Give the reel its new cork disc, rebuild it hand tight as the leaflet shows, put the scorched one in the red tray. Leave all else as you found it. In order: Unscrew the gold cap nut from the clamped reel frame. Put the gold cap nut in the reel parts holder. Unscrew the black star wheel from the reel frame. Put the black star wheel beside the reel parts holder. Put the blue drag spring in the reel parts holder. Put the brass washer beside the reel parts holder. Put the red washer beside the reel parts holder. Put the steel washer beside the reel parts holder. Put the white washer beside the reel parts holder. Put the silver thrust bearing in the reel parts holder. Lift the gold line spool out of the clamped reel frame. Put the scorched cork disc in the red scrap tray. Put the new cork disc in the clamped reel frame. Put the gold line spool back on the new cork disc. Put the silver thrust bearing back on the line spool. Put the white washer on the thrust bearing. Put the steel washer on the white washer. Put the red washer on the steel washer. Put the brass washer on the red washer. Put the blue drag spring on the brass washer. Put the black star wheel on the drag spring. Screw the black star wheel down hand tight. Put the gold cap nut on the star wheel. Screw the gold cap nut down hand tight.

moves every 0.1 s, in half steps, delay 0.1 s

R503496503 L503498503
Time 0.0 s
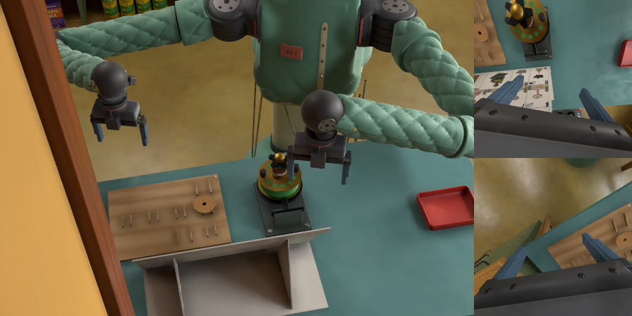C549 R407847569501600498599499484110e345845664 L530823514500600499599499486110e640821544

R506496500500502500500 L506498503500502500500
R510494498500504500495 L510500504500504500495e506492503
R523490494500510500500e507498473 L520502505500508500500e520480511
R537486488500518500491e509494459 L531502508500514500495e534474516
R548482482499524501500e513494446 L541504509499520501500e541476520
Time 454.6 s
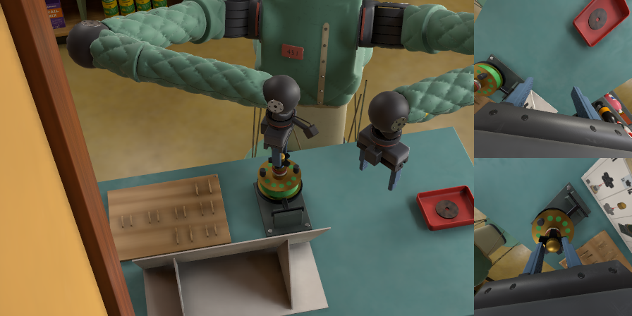C549 R510841546498600499483499402035e394787597 L566831521499600499569500428076e678781579

R497498503500398500500e500544480
R499498501500398500500e500542480
R500498503500396500500e501540479
R500498503500396500500e502540480
R500498503500396500500e502540483
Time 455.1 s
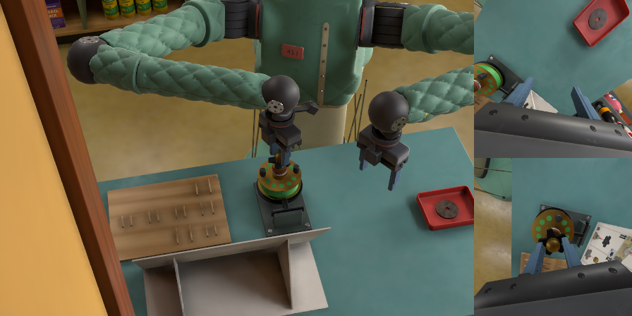C549 R509841546499600498572499431035e393796593 L567831521499600499569500428076e678781579

R499498501500394500500e502542483
R499498501500398500500e502538483
R497498503500398500500e502536483
R499498504500396500500e504538484
R499498504500400500500e505536486
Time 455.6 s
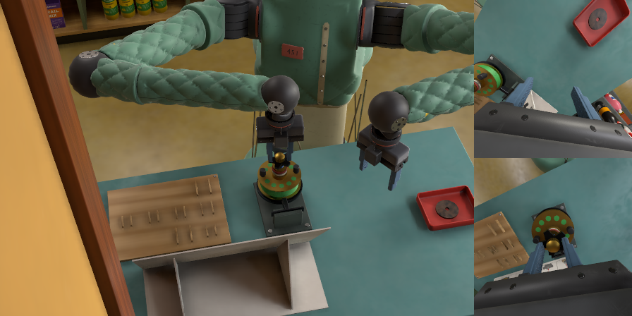C549 R509841545501600498597499523035e393805590 L566831521499600499569500428076e678781579

R499498504500406500500e505534486
R497496503500424500500e504528487
R497498503500438500500e504524490
R499498501500458500500
R499498501500476500500
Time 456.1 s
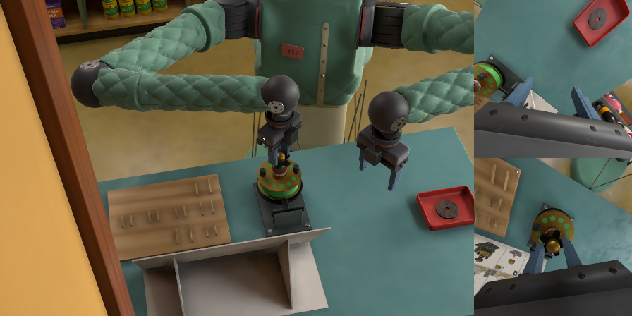C549 R509841545502600500562499578035e394811588 L566832521499600499569500428076e678781579

R499498501500490500500
hold
hold
R497496503500500500464
hold
hold
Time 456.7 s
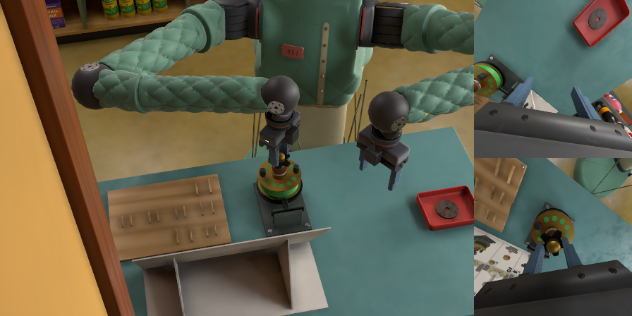C549 R509841545502600500558499581024e394811587 L567832521499600499569500428076e678781579

hold
hold
hold
R499498501499510501500
R499498501499524501500
R499498501499546499500
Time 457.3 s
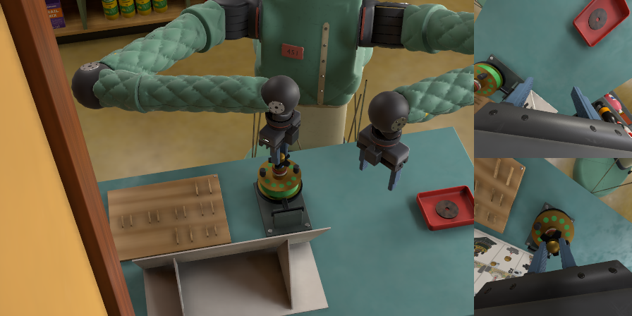C549 R509841545502600500565499576024e394810588 L566832521499600499569500428076e678781579

R497498503499568499500e500486506
R497498503499584501500e500478506
R499498501500596500500e502480504
R499498501500596500500e503480506
R499498501499596501500e503478506
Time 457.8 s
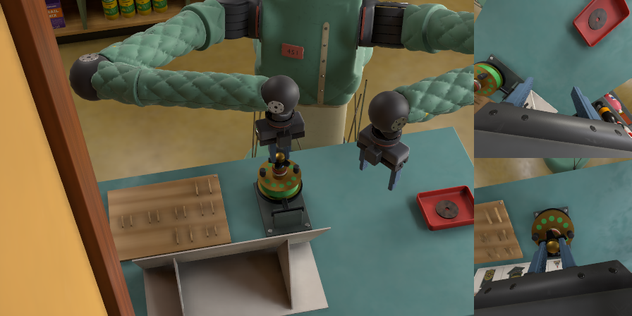C549 R509841546501600498600499506024e393804590 L567832521499600499569500428076e678781579

R499498501500598500500e503478506
R497498500500600500500e503476506
R496500502499598501500e503476506
R496500502499598501500e504476507
R496500502500588500500e506478506
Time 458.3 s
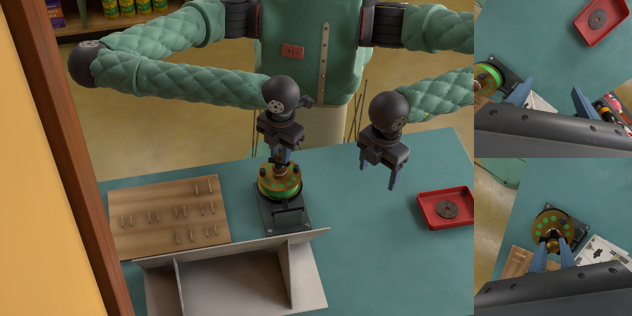C549 R510841546499600498565499424024e393796593 L567832521499600499569500428076e678781579

R496498502500578500500
R497498503500556500500
R497498503500534503500
R497498503500514503500
R497498503500504500500
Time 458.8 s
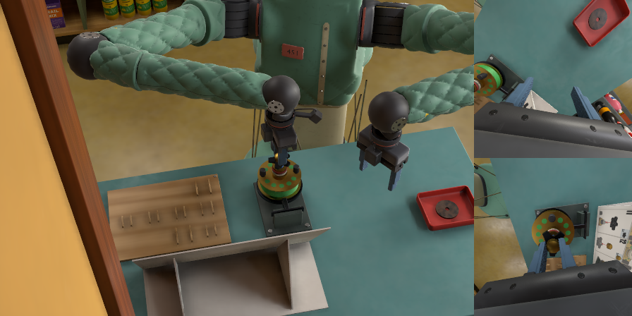C549 R510841546498600499525499403024e394792594 L566832521499600499569500428076e678781579

hold
hold
R496498504500526500500
R494498503500550500500e506488503
R494498503500538500500
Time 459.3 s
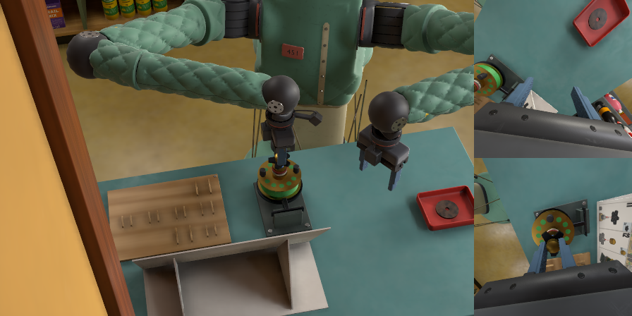C549 R510841546499600499506499400024e394790595 L567832521499600499569500428076e678781579

hold
hold
R496498504500528503500
R496498504500550503500
R496500504501536501500
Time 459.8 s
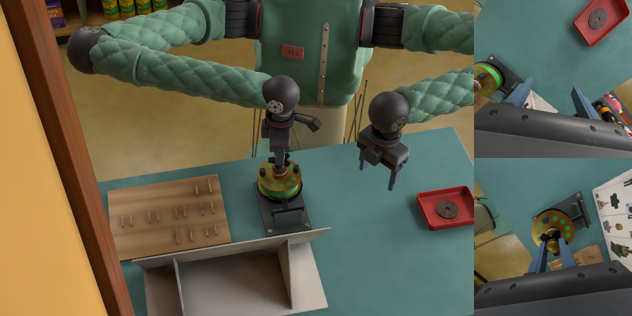C549 R510841546498600499480499402024e394788596 L566832521499600499569500428076e678781579

R496498504500514500500
hold
hold
R497498503501516501500
R497498503501530501500e508490497
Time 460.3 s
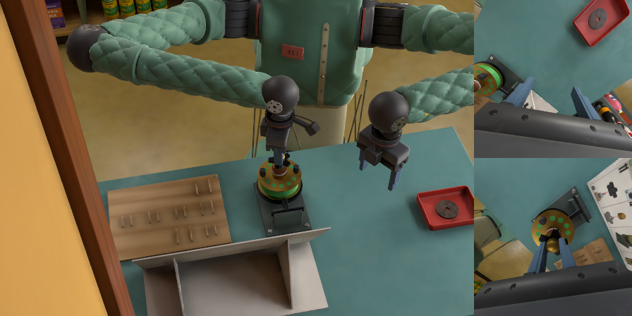C549 R510841546498600500470500405024e394787597 L566831521499600499569500428076e678781579

R499498504499524501500
hold
hold
hold
R500498503500500500525
hold
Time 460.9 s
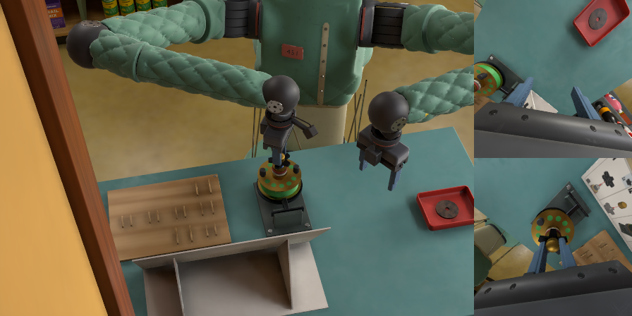C549 R510841546498600500463499407024e395785597 L566832521499600499569500428076e678781579

hold
hold
R497496503
R497492503
R497484503
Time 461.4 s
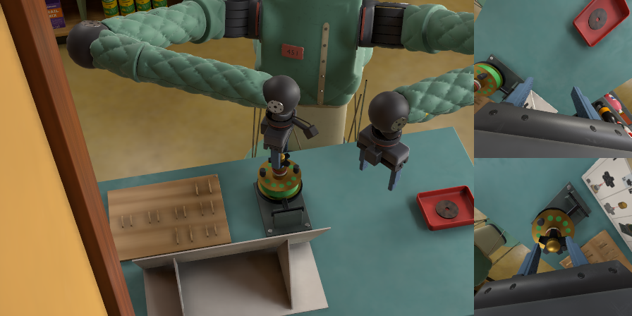C549 R510840546497600500463499407049e395785597 L566832521499600499569500428076e678781579

R497472503500496500500
R497462503500494500507
R496452502500492500500
R489448503500490500517
R463458512500484500500e478500520
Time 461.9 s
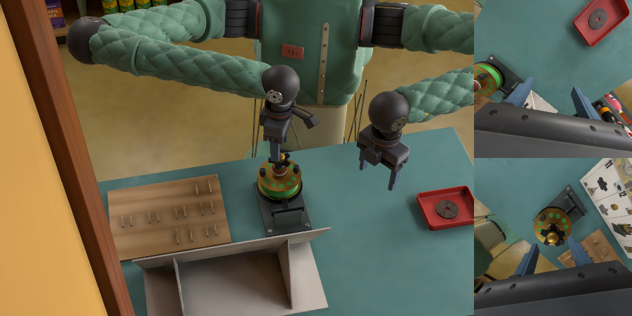C549 R509830547497600500469499405066e395782599 L567832521499600499569500428076e678781579

R435470521500478500500e455514535
R420482526500476500500e443528542
R414488526500474500504e440532545
R417488526500474500500e443532545
R416488527500474500500e443534551
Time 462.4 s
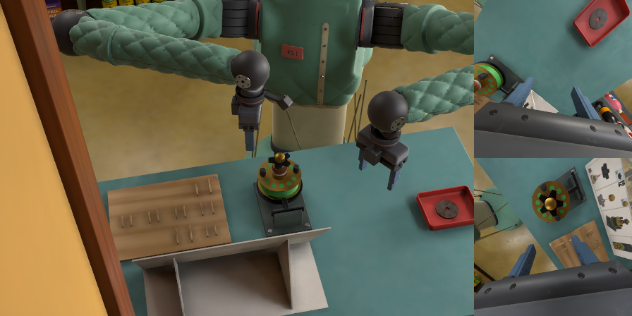C549 R488825553498600499492499400070e379787613 L566831521499600499569500428076e678781579

R419492527500476500500e447534549
R420492529501476501504e450532549
R424490527501478501500e457530548
R434492523500480500500e466530542
R455494515500486500500e478520526
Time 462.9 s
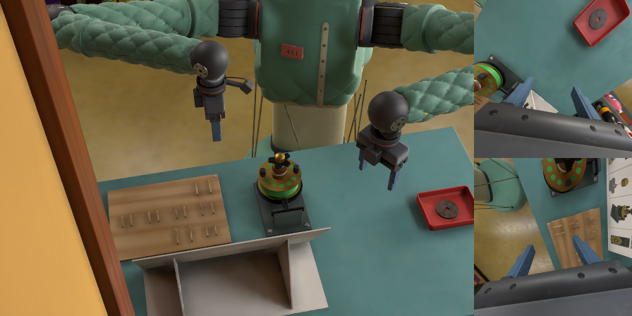C549 R466824560499600498515499401074e365795628 L566831521499600499569500428076e678782579

R472494509501492501500
R490496504
hold
hold
hold
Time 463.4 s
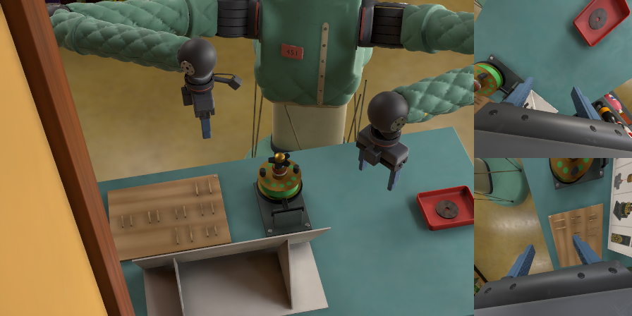C549 R463823560498600499518500402074e364796631 L566832521499600499569500428076e678781579

hold
R500498503
hold
R501498501
hold
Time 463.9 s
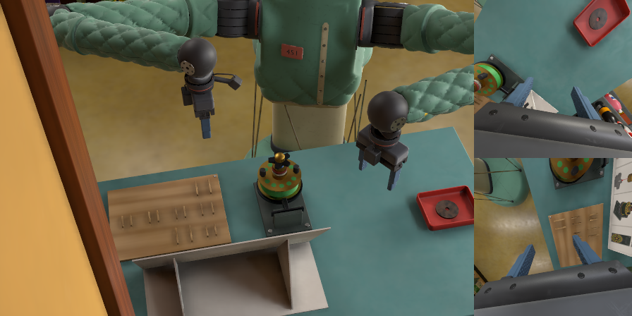C549 R463824560498600499518500402074e364796631 L566831521499600499569500428076e678781579

hold
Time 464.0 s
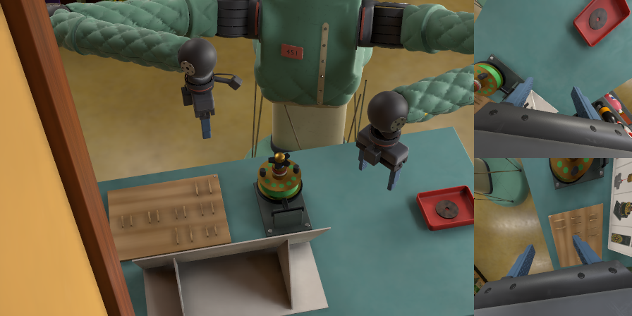C549 R463824560498600499518500402074e364796631 L566831521499600499569500428076e678781579

hold
hold
hold
hold
hold
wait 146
done
